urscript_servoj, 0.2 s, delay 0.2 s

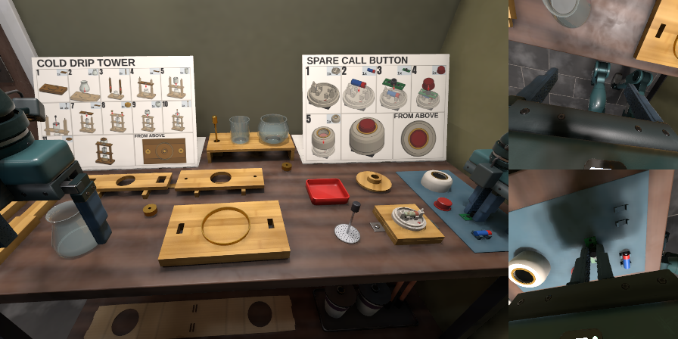R joints -42 116 28 85 -69 76 -82, 454 -482 18, 0 0 -100, -100 0 0, 12. L joints 103 62 -73 125 -68 109 -112, 330 240 132, 0 0 -100, 0 -100 0, 110. Torso joints 157. Base. Camera 118 -4 364, 83 -4 -56, -4 -100 0
servoj([-0.7248, 2.0317, 0.4935, 1.4842, -1.2005, 1.3309, -1.4327]) # right
rq_move(228) # right
servoj([1.8048, 1.0818, -1.2817, 2.1829, -1.1789, 1.9018, -1.9579]) # left
rq_move(0) # left
set_torso([0.157])
set_base([0.000, 0.000, 0.0000])

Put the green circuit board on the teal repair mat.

servoj([-0.7263, 2.0332, 0.4940, 1.4838, -1.1995, 1.3298, -1.4322]) # right
rq_move(200) # right
